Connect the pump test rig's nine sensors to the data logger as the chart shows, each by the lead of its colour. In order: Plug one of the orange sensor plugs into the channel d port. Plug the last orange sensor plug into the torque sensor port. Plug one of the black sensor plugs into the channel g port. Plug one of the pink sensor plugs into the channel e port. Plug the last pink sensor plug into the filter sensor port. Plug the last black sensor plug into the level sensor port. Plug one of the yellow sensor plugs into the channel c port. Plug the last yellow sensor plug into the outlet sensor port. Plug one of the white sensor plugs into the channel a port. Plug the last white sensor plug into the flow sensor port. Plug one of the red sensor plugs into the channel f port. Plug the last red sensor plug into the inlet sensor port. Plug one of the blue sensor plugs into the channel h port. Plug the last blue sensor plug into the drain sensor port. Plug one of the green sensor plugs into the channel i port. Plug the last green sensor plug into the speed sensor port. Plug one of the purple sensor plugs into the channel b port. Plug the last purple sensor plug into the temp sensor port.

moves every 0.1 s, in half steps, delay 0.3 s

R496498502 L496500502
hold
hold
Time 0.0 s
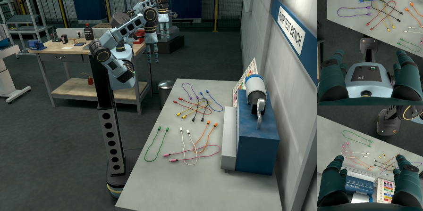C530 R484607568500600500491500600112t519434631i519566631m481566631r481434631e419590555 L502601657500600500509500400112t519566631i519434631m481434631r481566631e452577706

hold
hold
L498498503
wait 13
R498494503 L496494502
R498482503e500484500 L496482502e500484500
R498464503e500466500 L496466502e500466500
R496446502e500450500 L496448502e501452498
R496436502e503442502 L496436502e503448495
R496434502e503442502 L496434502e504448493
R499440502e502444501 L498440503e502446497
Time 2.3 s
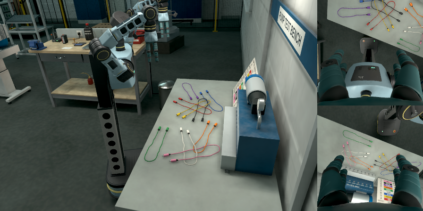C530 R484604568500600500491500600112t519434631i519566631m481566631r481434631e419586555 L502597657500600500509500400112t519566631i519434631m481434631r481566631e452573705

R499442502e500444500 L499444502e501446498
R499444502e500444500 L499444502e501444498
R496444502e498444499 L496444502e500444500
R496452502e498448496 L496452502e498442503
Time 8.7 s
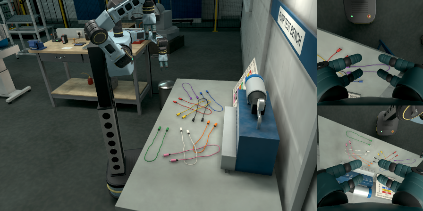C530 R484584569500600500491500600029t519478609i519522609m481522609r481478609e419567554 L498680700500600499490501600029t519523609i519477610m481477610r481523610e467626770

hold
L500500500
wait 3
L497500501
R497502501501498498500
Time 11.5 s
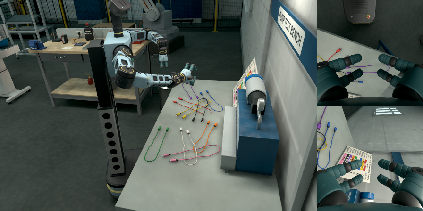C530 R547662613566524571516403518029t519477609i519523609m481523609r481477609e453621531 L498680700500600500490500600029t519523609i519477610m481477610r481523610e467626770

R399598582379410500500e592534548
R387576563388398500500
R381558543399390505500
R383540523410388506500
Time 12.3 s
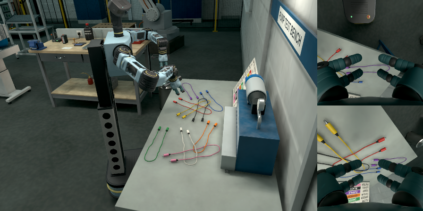C530 R517696633518593531448482583029t519477609i519523609m481523609r481477609e480631545 L498681700500600500490500600029t519523609i519477610m481477610r481523610e467626770

R450492482463438511500
R467492485473454510500
R480494490483472506500
hold
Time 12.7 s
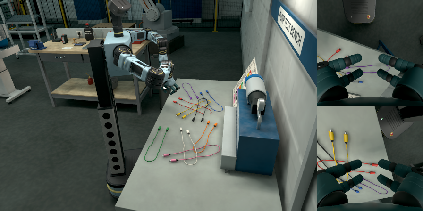C530 R505696630503600507415499552029t519477609i519523609m481523609r481477609e487632552 L498681700500600500490500600029t519523609i519477610m481477610r481523610e467626770

hold
hold
hold
hold
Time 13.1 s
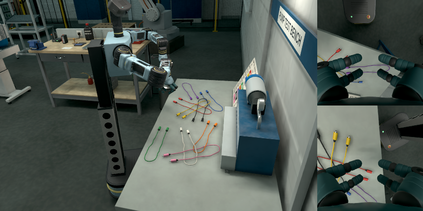C530 R502695628500600500409500541029t519477609i519523609m481523609r481477609e489631554 L498680700500600500490500600029t519523609i519477610m481477610r481523610e467626770

R498500499
R499500497
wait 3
B501500499
B506498495
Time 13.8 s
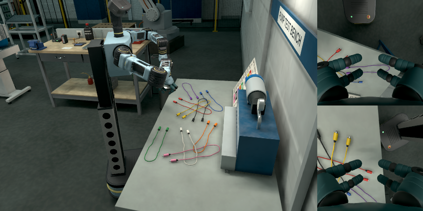C530 R503695628500600500409500541029t519477609i519523609m481523609r481477609e489631554 L498680700500600500490500600029t519523609i519477610m481477610r481523610e467626770

B516495487
B526491479
B535487471
B543484465
B549482459
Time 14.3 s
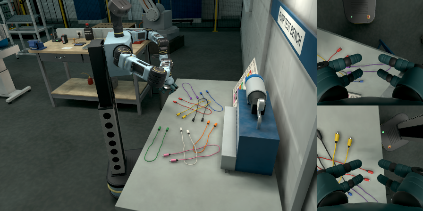C530 R505695626501600499410501544029t519477609i519523609m481523609r481477609e491631550 L502680698500600499493501600029t519523609i519477610m481477610r481523610e477626767

B553481456
B554479454
B555479454
B553480455
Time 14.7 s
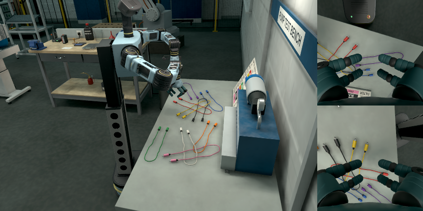C530 R521695611500600500415500553029t519477609i519523609m481523609r481477609e499631537 L526681682500600500503500600029t519523609i519477610m481477610r481523610e509626753

B550482458
B545484463
B538486469
B529489476
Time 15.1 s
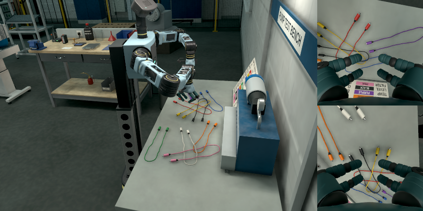C530 R538696590500600500423500564029t519477609i519523609m481523609r481477609e505631520 L552681661500600500516500599029t519523609i519477610m481477610r481523610e543626734

B519493484
B509497492
hold
hold
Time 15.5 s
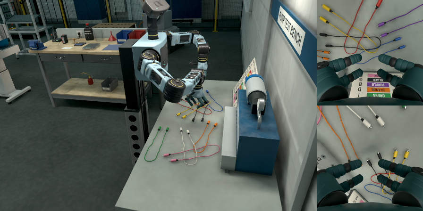C530 R547696575500600500428500570029t519477609i519523609m481523609r481477609e508631510 L567681645500600500524500597029t519523609i519477610m481477610r481523610e562626721

hold
hold
hold
hold
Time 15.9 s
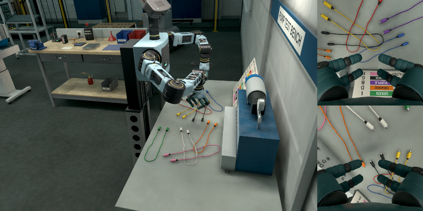C530 R546695575500600500429500570029t519477609i519523609m481523609r481477609e508631510 L567680644500600500525500597029t519523609i519477610m481477610r481523610e563626720

hold
hold
hold
hold
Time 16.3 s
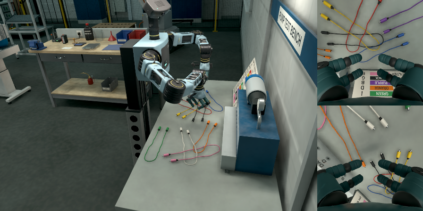C530 R547695574500600500429500570029t519477609i519523609m481523609r481477609e508631510 L568681643500600500525500597029t519523609i519477610m481477610r481523610e563626720

hold
R514524499500488500500
R533550499500476500500
R557582499500460500500
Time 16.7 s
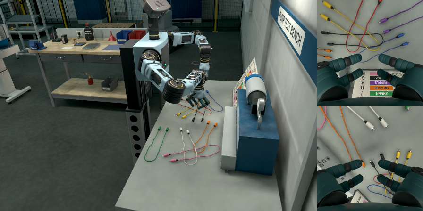C530 R547695575500600500429500570029t519477609i519523609m481523609r481477609e508631510 L568680644500600500525500597029t519523609i519477610m481477610r481523610e563626720

R571600498500452500500
R569598497498452499500
R557582499498460499500
R535552500499474497500
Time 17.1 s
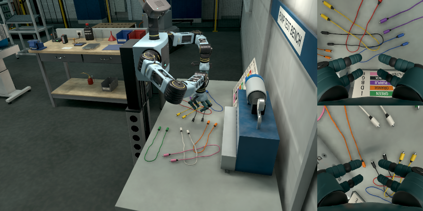C530 R552702575499600500422500562029t519477609i519523609m481523609r481477609e511634512 L568680644500600500525500597029t519523609i519477610m481477610r481523610e563626720

R516526500
hold
hold
hold
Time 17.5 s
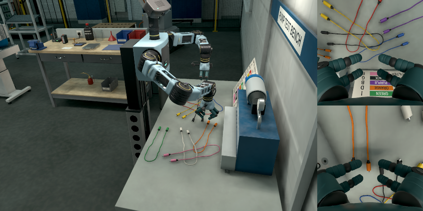C530 R562717574499600499409499541029t519477609i519523609m481523609r481477609e517639518 L568681644500600500525500597029t519523609i519477610m481477610r481523610e563626720

hold
hold
R500524500t500502499i500497499m500497499r500503499
R500548500t500507496i500490494m500490494r500510494
R500566500t500503499i500495498m500495498r500505498
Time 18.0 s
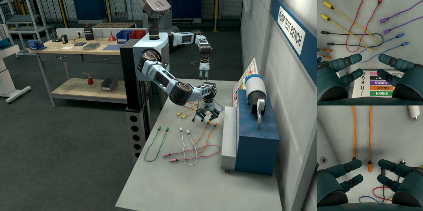C530 R563717574500600499409500540029t519477609i519523609m481523609r481477609e517639518 L568680644500600500525500597029t519523609i519477610m481477610r481523610e563626720

R500568500498500499500t500507496i500489493m500489493r500511493
R498554499t500501501i500499501m500499501r500501501
R498538499t500499502i500503503m500504503r500496503
Ri500506505m500506505r500494505
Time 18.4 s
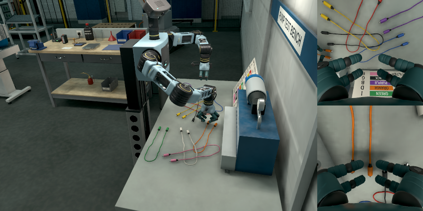C530 R563725574499600499409500541019t519482607i519516606m481516606r481484606e517643520 L568680644500600500525500597029t519523609i519477610m481477610r481523610e563626720

hold
hold
hold
Rt500505500i500495500m500496500r500504500
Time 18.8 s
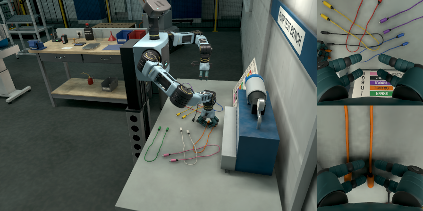C530 R563731574500600499409500540020t519482609i519517608m481518608r481482608e517645522 L568680644500600500525500597029t519523609i519477610m481477610r481523610e563626720

hold
Rt500505500i500495500m500495500r500505500
Rt500505500i500495500m500496500r500505500
Rt500505500i500495500m500500501r500502500
Rt500505500i500495500r500499500
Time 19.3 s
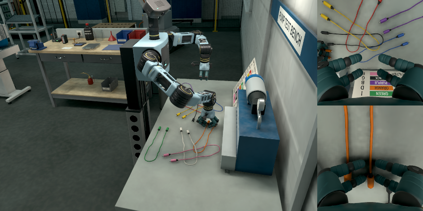C530 R563731574500600499409500540013t519485609i519515609m481515608r481485609e517645522 L568681644500600500525500597029t519523609i519477610m481477610r481523610e563626720

Rt500505500i500495500m500501500
Rt500505500i500495500r500499500
Rt500505500i500495500
Rt500505499i500495499
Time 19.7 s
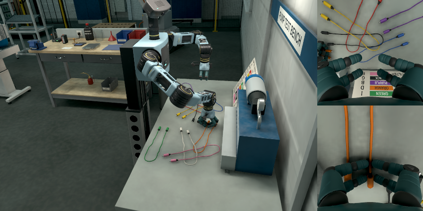C530 R563731574500600499409500540002t519491609i519510609m481514609r481486609e517645522 L568680644500600500525500597029t519523609i519477610m481477610r481523610e563626720

Rt500503497i500495496m500495497r500505497
Rt500509491i500486488m500486490r500514490
Rt500513487i500480480m500480483r500520483
Rt500514486i500479478m500480482r500520482
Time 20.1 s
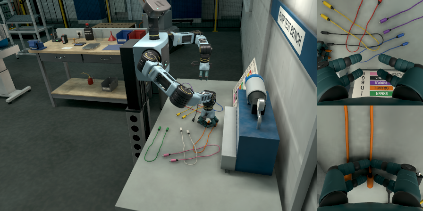C530 R563731574500600498409500540000t519494610i519508610m481515609r481485609e517645522 L568680644500600500525500597029t519523609i519477610m481477610r481523610e563626720

R497486501i500480480m500481483r500519483
R496466500t500513488
R488430497e496464476
R472392492
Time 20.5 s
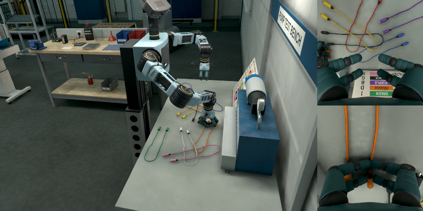C530 R563731574500600498409500540000t519495608i519507609m481512607r481488607e517645522 L568681644500600500525500597029t519523609i519477610m481477610r481523610e563626720

R458372489
R450372486
R458402489
R472442492
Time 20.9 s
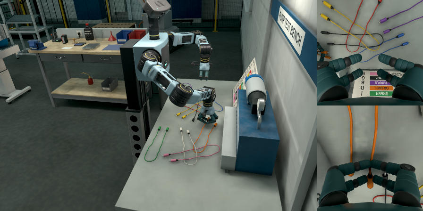C530 R561719574501600499409501541000t519495608i519507609m481512607r481488607e515638516 L568681644500600500525500597029t519523609i519477610m481477610r481523610e563626720

R488474497
hold
hold
hold
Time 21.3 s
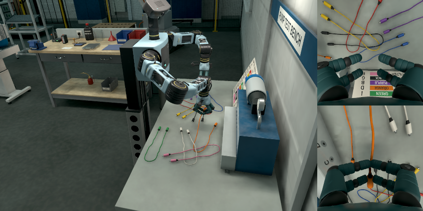C530 R555705572501600499409501540000t519495608i519506609m481512607r481488607e511633512 L567680644500600500525500597029t519523609i519477610m481477610r481523610e563626720

hold
hold
hold
R493502491500514500500
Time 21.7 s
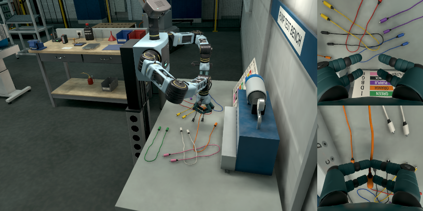C530 R555704572500600499409501540000t519495608i519507609m481512607r481488607e511633512 L568681644500600500525500597029t519523609i519477610m481477610r481523610e563626720

R489504484500532500500
R483506478500554500500
R479506476500570500500
R480506474500582500500
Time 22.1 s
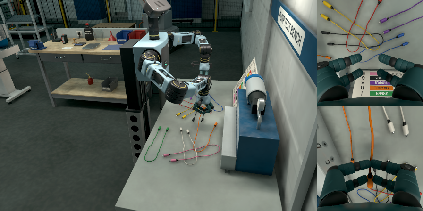C530 R554704571500600499409500542000t519495608i519507609m481512607r481488607e511633512 L568680644500600500525500597029t519523609i519477610m481477610r481523610e563626720

R482508475500586500500
R487510478500588500500e479504492
R490512482500588500500e482500491
R494512483500588500500
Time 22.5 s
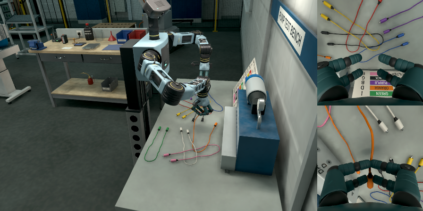C530 R552705567499600499434500575000t519495608i519506609m481512607r481488607e505634509 L568680644500600500525500597029t519523609i519477610m481477610r481523610e563626720

R496514484500588500500
R501518482500586500500
R509526477500582500500
R533546461500562500500
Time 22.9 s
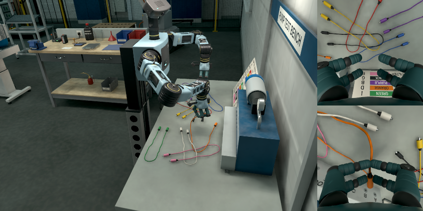C530 R550707564499600499478500598000t519495608i519506609m481512607r481488607e502635507 L568680644500600500525500597029t519523609i519477610m481477610r481523610e563626720

R555568447500538500500
R566572449
R560564462501506498500
R540540480
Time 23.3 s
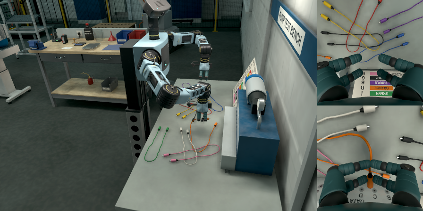C530 R553713559498600500521500598000t519495608i519506609m481512607r481488607e502637508 L568680644500600500525500597029t519523609i519477610m481477610r481523610e563626720

hold
hold
hold
hold
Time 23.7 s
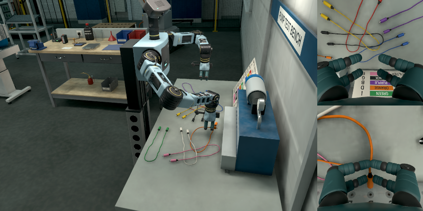C530 R563723553498600501526500597000t519495608i519506609m481512607r481488607e505641511 L568681644500600500525500597029t519523609i519477610m481477610r481523610e563626720

hold
hold
R513498498498502499500
R525498497498502496500
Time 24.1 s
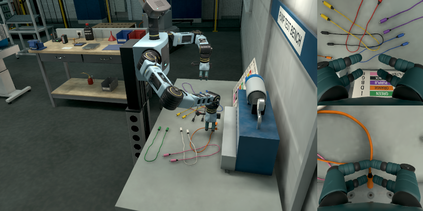C530 R563723553499600501525500597000t519495608i519506609m481512607r481488607e505641511 L568680644500600500525500597029t519523609i519477610m481477610r481523610e563626720

R531498495
R526498495
R522498495
R520498493
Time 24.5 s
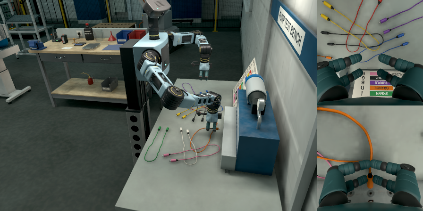C530 R566723552500600500526500597000t519495608i519506609m481512607r481488607e507641512 L568680644500600500525500597029t519523609i519477610m481477610r481523610e563626720

R520498493
R520498493
R525498494
R527498493
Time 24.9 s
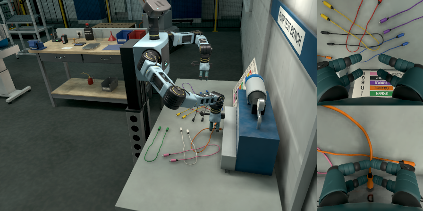C530 R570723552500600500526500597000t519495608i519506609m481512607r481488607e509641513 L568680644500600500525500597029t519523609i519477610m481477610r481523610e563626720

R525498494
hold
R505498499
R497498501
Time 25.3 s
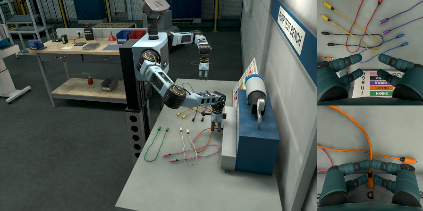C530 R572723551500600500526500597000t519495608i519506609m481512607r481488607e510642515 L567680644500600500525500597029t519523609i519477610m481477610r481523610e563626720

R495498501
hold
hold
hold
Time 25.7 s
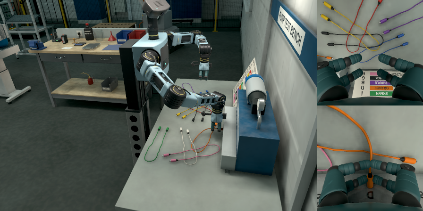C530 R572723551501600500526500597000t519495608i519506609m481512607r481488607e510642514 L568680644500600500525500597029t519523609i519477610m481477610r481523610e563626720

hold
hold
Rt500510490i500483483m500483486r500517485
Rt500500496i500495492m500493494r500507493
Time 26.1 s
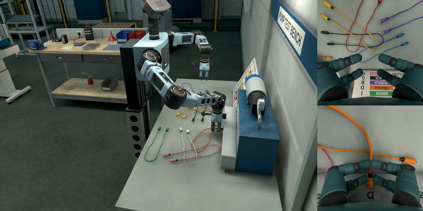C530 R571723551500600500526500597000t519495608i519506609m481512607r481488607e510642514 L568680644500600500525500597029t519523609i519477610m481477610r481523610e563626720

Rt500488500i500510499m500506500r500495500
Rt500486501i500516501m500511502r500490502
Rt500483503i500518503m500512502r500489502
Rt500491502i500511502
Rm500503501r500496501
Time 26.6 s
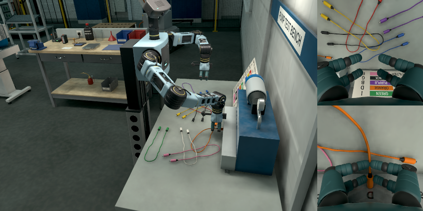C530 R571723551500600500526500597004t519489607i519509606m481514607r481486607e510642514 L568680644500600500525500597029t519523609i519477610m481477610r481523610e563626720

Ri500501500r500499500
R495488501m500499500
R486464503r500501500e496480488
R467438508
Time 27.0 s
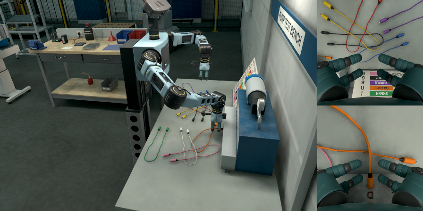C530 R571723551500600500526500597030t519477609i519523609m481523609r481477609e509642514 L568680644500600500525500597029t519523609i519477610m481477610r481523610e563626720

R440420518
R421414534499504502500
R416418554501512503500
R453438574501520503500
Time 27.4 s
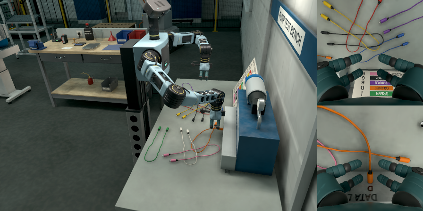C530 R567715552501600500526500597030t519477609i519523609m481523609r481477609e506638510 L568681644500600500525500597029t519523609i519477610m481477610r481523610e563626720

R515466588502526504500
R571498592502524504500
R597526587501520503500
R587544569501514503500
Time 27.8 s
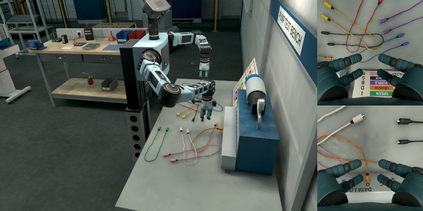C530 R559704562501600500535500594030t519477609i519523609m481523609r481478609e505636509 L567680644500600500525500597029t519523609i519477610m481477610r481523610e563626720

R555556545500508500500e554526558
R526550523
hold
hold
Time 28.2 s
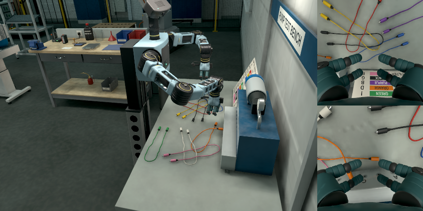C530 R573710575497600500544501590030t519477609i519523609m481523609r481478609e520641522 L568681644500600500525500597029t519523609i519477610m481477610r481523610e563626720

R498504499
hold
hold
hold
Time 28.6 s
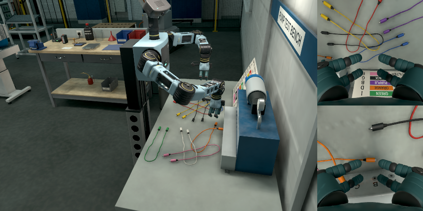C530 R574714576499600500544500590030t519477609i519523609m481523609r481478609e521642524 L568680644500600500525500597029t519523609i519477610m481477610r481523610e563626720

hold
R504522498t500505500i500495500m500495500r500505500
R509544496
R510564495501502498500t500505500i500495500m500495500r500505500
R509570496t500505500i500495500m500495500r500505500
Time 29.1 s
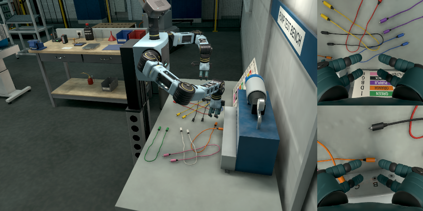C530 R574714575499600500544500590029t519478609i519522609m481522609r481478609e521642524 L568680644500600500525500597029t519523609i519477610m481477610r481523610e563626720

R504568498t500505500i500495500m500495500r500505500
R498562499t500505500i500495500m500495500r500505500
R486542503500496500500t500505500i500495500m500495500r500505500
R474522505500490500500t500501500i500499500m500499500r500501500
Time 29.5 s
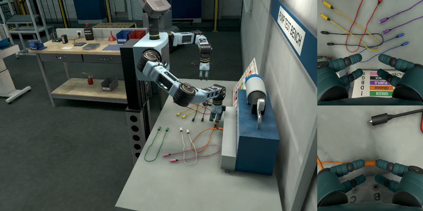C530 R576725575499600501545500589015t519485609i519516609m481516609r481485609e521647527 L568681644500600500525500597029t519523609i519477610m481477610r481523610e563626720

R463506508500488500500t500504497i500494496m500494496r500506496
R458500508499486497500t500502500i500497500m500498500r500502500
R457498509501486498500t500504498i500495497m500495497r500505497
R461498507500486500500t500506497i500492495m500492495r500508495
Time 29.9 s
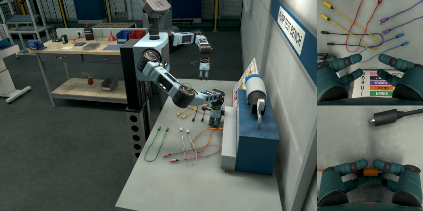C530 R573731575499600500541500591008t519488609i519512609m481512609r481489609e520649527 L568681644500600500525500597029t519523609i519477610m481477610r481523610e563626720

R471500506t500499500i500501501m500501501r500499501
Rt500498502
R493500500500498500500
Ri500502502
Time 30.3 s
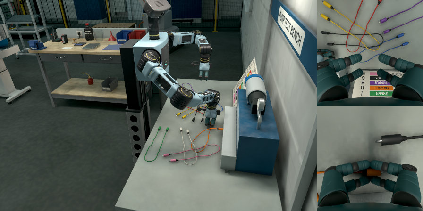C530 R567731577499600500534500594000t519493607i519506606m481507606r481494606e518649525 L568680644500600500525500597029t519523609i519477610m481477610r481523610e563626720

hold
hold
hold
R500468500500498500500t500497500i500502500m500502500r500497500e507482492
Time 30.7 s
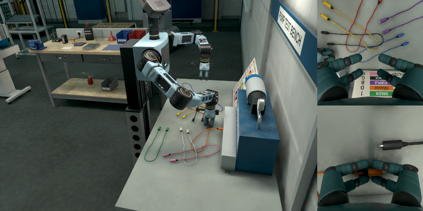C530 R566731577499600500533500594003t519490609i519510609m481510609r481490609e517649524 L568681644500600500525500597029t519523609i519477610m481477610r481523610e563626720

R501442498500492500500t500487500i500512500m500512500r500487500
R499438495500470500500i500512500
R492454490500446500500m500510500
R489474487499428502500r500496500
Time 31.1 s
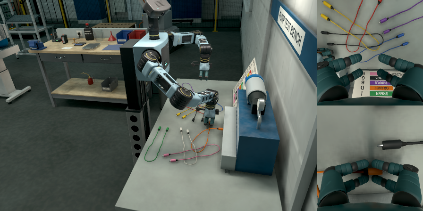C530 R567729577499600500533500595006t519489609i519511609m481511609r481489609e517649524 L568681644500600500525500597029t519523609i519477610m481477610r481523610e563626720

R489484487499418502500
R490488485499416502500
R492490486500414500500
R494490487500414500500
